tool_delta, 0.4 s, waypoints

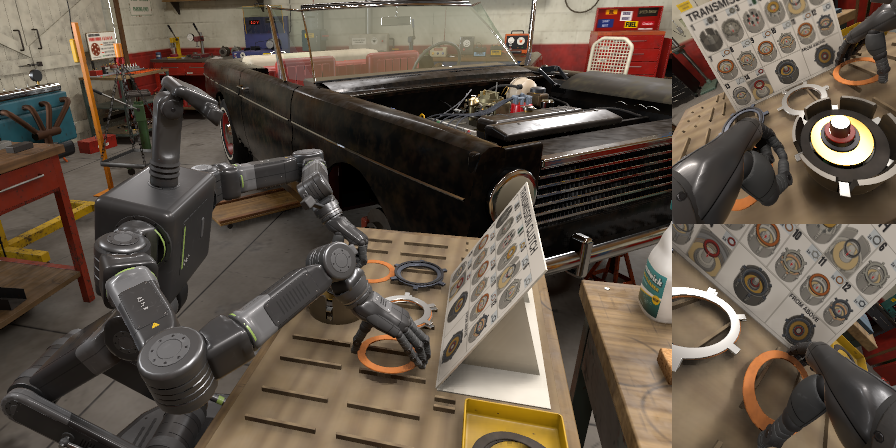R 85 603 766, 0 100 0, 98 0 -18, 96, tips 15 -18 120, 21 114 120, 4 113 122, -13 109 120, -28 103 103. L 15 586 1054, -8 95 -29, -96 0 28, 0, tips 17 -40 106, 19 -50 107, 7 -44 68, -10 -41 60, -21 -41 55. Base. Camera 642, -1 40 92, 100 3 0

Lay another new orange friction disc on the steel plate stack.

R511502496t500506502i500493503m500497501r500500500l500501499 L500500500t501498499i501502499m500500501r499501501l500500500 B500500500
